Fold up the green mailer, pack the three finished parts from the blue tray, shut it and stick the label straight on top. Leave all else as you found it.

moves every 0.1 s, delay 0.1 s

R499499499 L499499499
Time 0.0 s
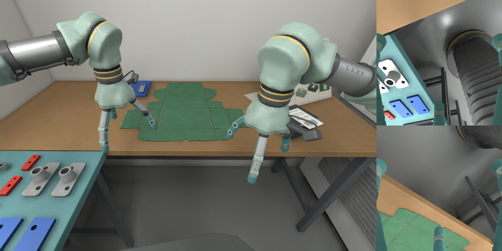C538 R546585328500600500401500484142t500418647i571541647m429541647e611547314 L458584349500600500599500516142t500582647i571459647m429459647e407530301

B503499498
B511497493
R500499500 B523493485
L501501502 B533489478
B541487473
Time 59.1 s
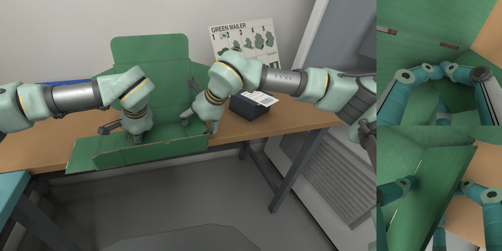C538 R512593369475589538596517524045t500460646i520512645m476514645e593548326 L463599362482590539411468533001t500508644i499498641m486505647e411546308

R495489497497500498500t500498501i515509502m488506502
R497487494495498498500t500496500i517509501m487506501
R499485488493497499500t500495500i515508501m487505500
R501486482491497499500i507504500m491504500
R503490477492498500500t500499500m494502500
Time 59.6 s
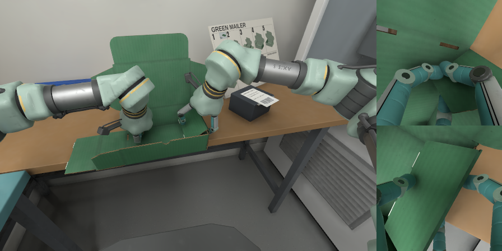C538 R511589365476592531595517525073t500455647i538522646m461523646e591543326 L463599361482590539411468533001t500508644i499498641m486505647e411546307

R505494475494500500500
R506497473496501501500t500503500i496498500m503497500
R506497472497501501500t500507499i492495499m509494499
R506498472497502501500m509494499
R504499472496505501500t500506499i493496499m508494499
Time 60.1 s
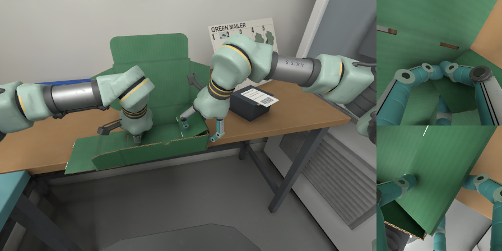C538 R513587354475593525595519523063t500459646i533519646m466522646e595542324 L463599361481590539411468533001t500508644i499498641m486505647e411546307

R500499476493513503500t500505499i495496499m505494499
R497499480490521504500t500504500i497498500m503495500
R496499486488527504500t500502500i499498500m500498500
R495500490488529503500t500498501i500499501m499500501
R495500495488528502500t500501500i496497499m503498499
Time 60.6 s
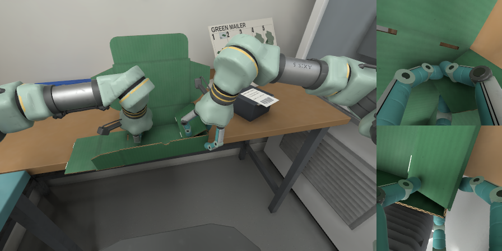C538 R513587346477595520597525493055t500463646i531518646m470517646e595543324 L463599361482590539411468533001t500508644i499498641m486505647e411546307

R496500500489525501500t500505499i490494497m508496498
R497500506492518500500t500514496i481489493m518490494
R498500511494511499500t500521493i473484488m524486489
R499500512496506498500i475485488m520488490
R498500512498503498500t500508498i481488491m515492493
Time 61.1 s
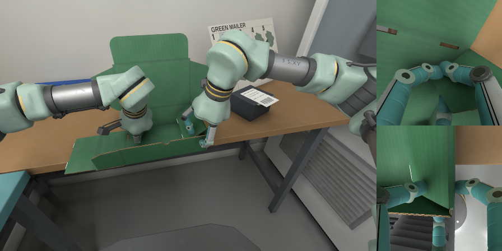C538 R513587347481597514591523466033t500477642i523514644m480511643e591543326 L462599361481590539411467533001t500508644i499498641m486505647e410546307

Rt500499501i487492495m510496496
Rt500494502i491496497m505498498
Rt500491503i494499498m501500500 Lt500480488i484512485m537508475
Rt500491503i497500499m500501500
Ri499499500
